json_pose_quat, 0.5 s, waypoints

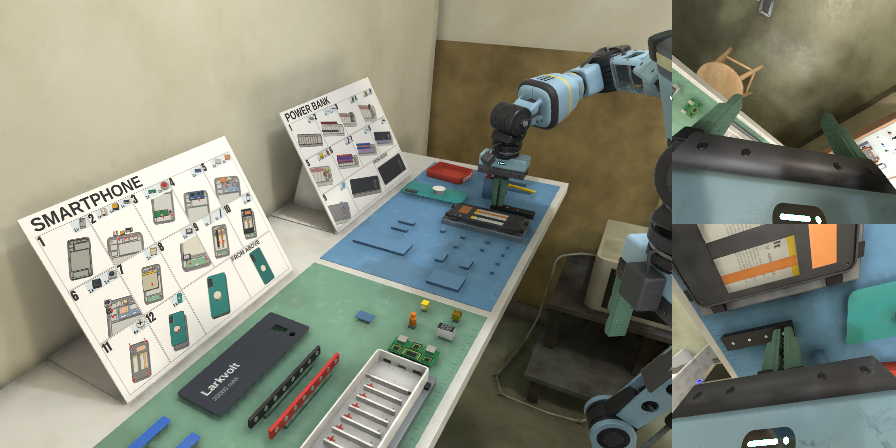R 342 -413 848, 0 0 -100, 94 -35 0, 3. L 290 389 1041, 0 0 -100, -25 97 0, 110. Base. Camera 529 855 1418, 16 -87 -46, -98 -17 0
{"right": {"position": [0.342, -0.413, 0.848], "rotation": [0.001, -0.823, -0.568, 0.001], "gripper": 0.003}, "left": {"position": [0.290, 0.389, 1.041], "rotation": [0.002, 0.128, -0.992, -0.001], "gripper": 0.110}, "base": [0.000, 0.000, 0.000]}

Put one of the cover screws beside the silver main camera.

{"right": {"position": [0.342, -0.413, 0.852], "rotation": [0.001, -0.823, -0.568, 0.002], "gripper": 0.006}}
